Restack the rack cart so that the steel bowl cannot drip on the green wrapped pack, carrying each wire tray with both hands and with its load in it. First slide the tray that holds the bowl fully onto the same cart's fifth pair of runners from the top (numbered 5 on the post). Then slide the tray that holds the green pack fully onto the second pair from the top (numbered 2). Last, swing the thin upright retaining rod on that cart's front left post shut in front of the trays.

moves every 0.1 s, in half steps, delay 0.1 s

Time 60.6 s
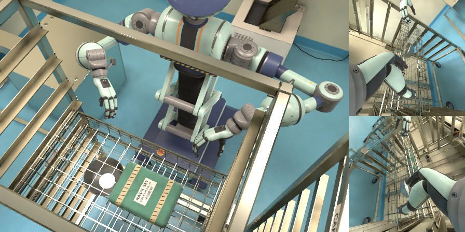C560 R425772413477587457561479424073t515503624i521591626m504590625r488592622e392788505 L528772366482586453598518496073t515497624i521409625m504409625r487409621e639740412

R499454502e503460490 L501454503e486460483
R501452503e504458489 L501454503e486458483
R501454503e503458490 L501454504e486456483
R501458503e505460491 L501456503e486458483
R499456502e505460491 L501456503e486456483
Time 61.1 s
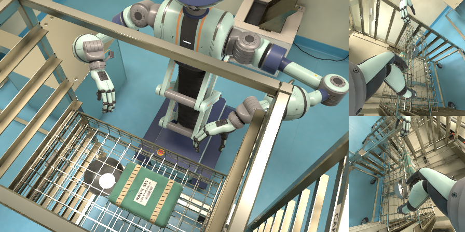C560 R425760413477587457561478424073t515503624i521591626m504590625r488592622e392776505 L528760366482587453598518496073t515497624i521409625m504409625r487409621e639729412

R501462504e506464495 L501462503e486458483
R501474504e506474495 L501474503e486468483
Re504490493 L501488503
R501496503
hold
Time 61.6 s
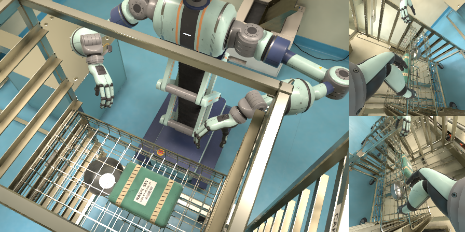C560 R425753413477587457561478424073t515503624i521591626m504590625r488592622e393768507 L528752366482586453598518496073t515497624i521409625m504409625r487409621e639719413

hold
hold
R496500492 L494498492
R488502477 L488502477
R478506455 L480506456
